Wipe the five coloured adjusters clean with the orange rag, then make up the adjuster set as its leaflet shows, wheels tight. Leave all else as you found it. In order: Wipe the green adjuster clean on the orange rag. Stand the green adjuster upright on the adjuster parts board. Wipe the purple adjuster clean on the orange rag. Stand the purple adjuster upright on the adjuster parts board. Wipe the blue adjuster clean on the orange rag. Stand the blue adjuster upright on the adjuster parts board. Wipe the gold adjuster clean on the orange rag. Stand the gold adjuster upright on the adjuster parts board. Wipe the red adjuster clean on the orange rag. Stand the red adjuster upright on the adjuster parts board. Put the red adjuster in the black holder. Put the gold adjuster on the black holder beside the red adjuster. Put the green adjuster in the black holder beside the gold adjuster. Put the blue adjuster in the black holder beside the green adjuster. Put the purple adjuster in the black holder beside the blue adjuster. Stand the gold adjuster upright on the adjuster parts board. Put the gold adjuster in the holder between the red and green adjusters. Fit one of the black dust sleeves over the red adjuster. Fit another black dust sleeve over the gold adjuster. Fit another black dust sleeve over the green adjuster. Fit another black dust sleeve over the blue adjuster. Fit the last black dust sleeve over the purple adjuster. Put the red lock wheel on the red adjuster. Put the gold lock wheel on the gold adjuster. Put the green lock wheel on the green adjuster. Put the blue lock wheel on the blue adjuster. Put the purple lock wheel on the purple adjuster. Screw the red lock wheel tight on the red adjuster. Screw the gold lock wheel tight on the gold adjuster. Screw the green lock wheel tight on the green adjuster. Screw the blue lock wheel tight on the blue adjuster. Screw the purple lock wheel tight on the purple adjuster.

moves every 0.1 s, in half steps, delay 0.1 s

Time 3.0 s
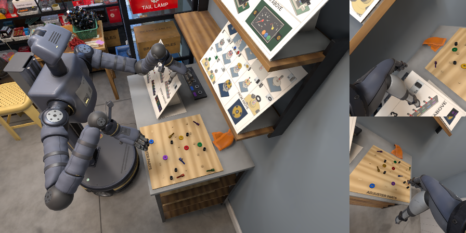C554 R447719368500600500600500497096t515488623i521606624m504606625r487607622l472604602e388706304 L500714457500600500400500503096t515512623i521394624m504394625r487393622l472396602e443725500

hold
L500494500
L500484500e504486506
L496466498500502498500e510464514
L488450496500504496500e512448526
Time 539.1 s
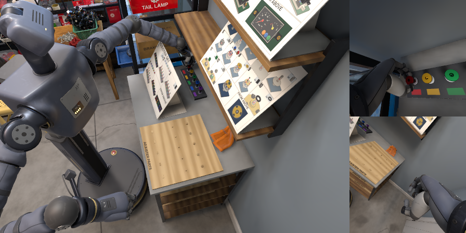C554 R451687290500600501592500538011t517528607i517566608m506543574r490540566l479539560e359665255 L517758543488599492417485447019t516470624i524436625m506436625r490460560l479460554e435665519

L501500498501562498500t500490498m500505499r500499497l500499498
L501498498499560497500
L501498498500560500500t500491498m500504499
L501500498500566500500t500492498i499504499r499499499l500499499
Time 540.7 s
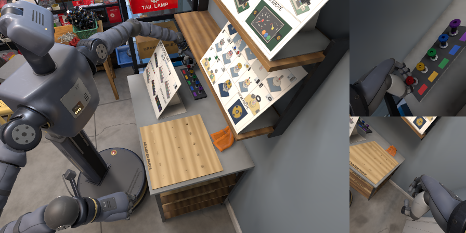C554 R451687290500600500592500539011t517528607i517566608m506543574r490540566l479539560e359665255 L517757543486599499401486491026t515474624i524433625m506434625r490458557l478459552e434667519

L500488500500438500500i500499500m500498500r500501504l501501502
L500494500500438500500t500501500m500498500
L499498502500436500500i500499500m500499500l501503504
L499500502500428500500r500500502
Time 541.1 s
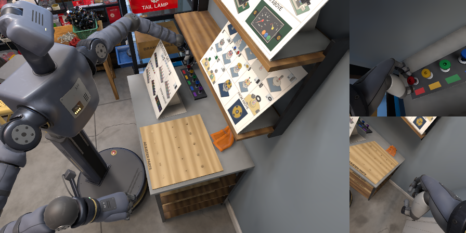C554 R451687290500600500592500538011t517528607i517566608m506543574r490540566l479539560e359665255 L517755543488599493416486448029t515475624i524432625m506431625r490459561l478460555e434663519

L499500502500418500500r500500502l501501503
L499500502500408500500r500500502
L499500502500400500500r500500502l501500502
L499504502500396500500r500500502
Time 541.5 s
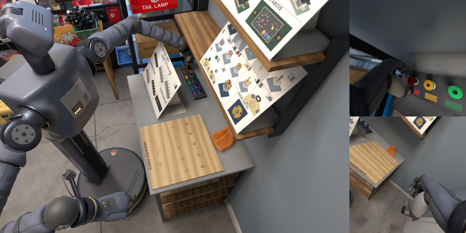C554 R451687290500600500592500539011t517528607i517566608m506543574r490540566l479539560e359665255 L516755543495599487464486408030t515475624i524431625m506431625r490459564l479462558e437668517

L497508501500394500500r500500502l500500501
L496512499500394500500l500499501e564552449
L496514499499394502500r500500501
L497510497499424502500
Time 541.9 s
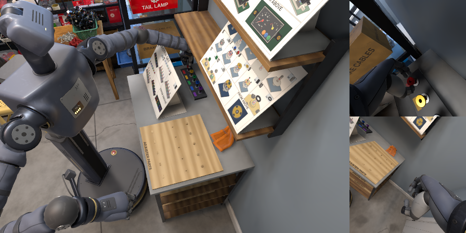C554 R451687290500600500592500539011t517528607i517566608m506543574r490540566l479539560e359665255 L517757544506599487539486409030t515476624i524431625m506431625r490459566l479461559e449679507

L498506495499466502500
hold
hold
hold
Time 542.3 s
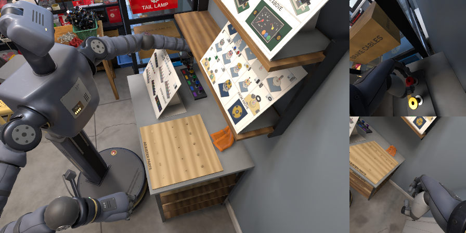C554 R451687290500600500592500538011t517528607i517566608m506543574r490540566l479539560e359665255 L516758543507599488552486416030t515476624i524431625m506431625r490459566l479461559e453681503

hold
L501502498
L501502498
hold
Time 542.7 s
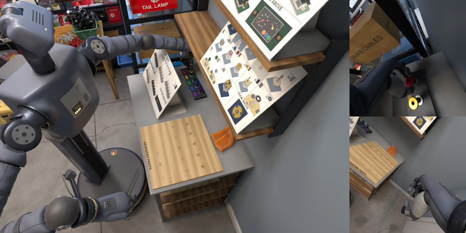C554 R451687290500600501592500538011t517528607i517566608m506543574r490540566l479539560e359665255 L516758543507599488552486416030t515476624i524431625m506431625r490459566l479461559e453681503

hold
hold
L500500500500504500500t500495500i500504500m500505500
L500500500500514500500
L502500501500548500500i500504500
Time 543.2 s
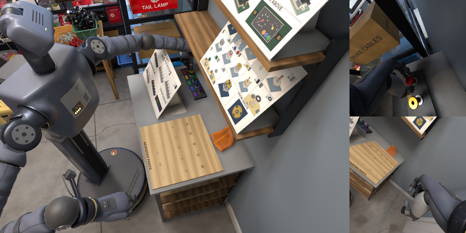C554 R451687290500600501592500538011t517528607i517566608m506543574r490540566l479539560e359665255 L516758543507599488548486414023t515472624i524433625m506434625r490459566l479461559e452680504

L502500501500586500500t500496499m500502499
L502498501500604500500t501486496i499506499m500506498r500500498l500500498
L502498501498606499500t502480493i499508497m500508496r500500497
L503498499498606499500t501482494i499509497l501500497
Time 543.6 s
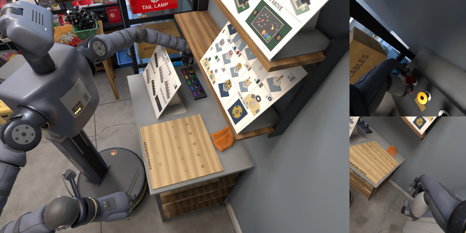C554 R451687290500600501592500539011t517528607i517566608m506543574r490540566l479539560e359665255 L517758543497599486483486403019t516469624i524434625m506436625r490459564l479461558e440673514

L503498497498604499500t501484495m500509497r500500497
L503498497499594497500t500486496i498509498m500508497r500500497l501499497
L503498499499584497500
L501498498501574498500t500486496i498508498r500500497l500500498
